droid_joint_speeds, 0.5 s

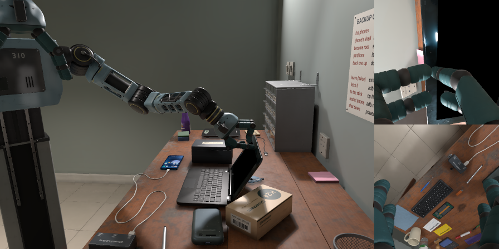R joints 116 -10 -106 32 -59 101 132, 551 19 409, 0 0 -100, 0 100 0, 112, tips 19 -66 131, 19 66 131, -19 66 131, -19 -66 131. L joints 25 46 -10 74 12 -61 47, 599 592 153, 53 53 -67, -47 -47 -75, 0, tips 1 -1 132, 19 -13 105, -19 -13 106, -19 13 106. Torso joints 721. Camera 1145 -33 416, -80 56 -22, 58 81 -4

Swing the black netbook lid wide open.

[0.00, 0.00, 0.00, 0.00, 0.00, 0.00, 0.00, 0.00, 0.000, 0.000, 0.000, 0.000, 0.000, 0.000, 0.000, 0.000, 0.000, 0.000, 0.000, 0.000, 0.16, -0.04, -0.04, -0.21, 0.06, 0.02, -0.12, 1.00, 0.000, 0.000, 0.000, 0.000, 0.000, 0.000, 0.000, 0.000, 0.000, 0.000, 0.000, 0.000, 0.000]
